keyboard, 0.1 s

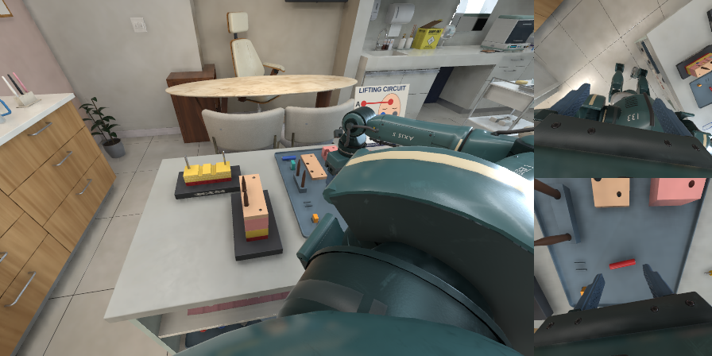R 223 432 481, 0 100 0, 93 0 36, 68. L -260 -9 -47, 0 100 0, 62 0 79, 110. Base. Head -52 40. Camera 1379, 0 64 77, 100 0 0

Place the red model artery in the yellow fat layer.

R> f1
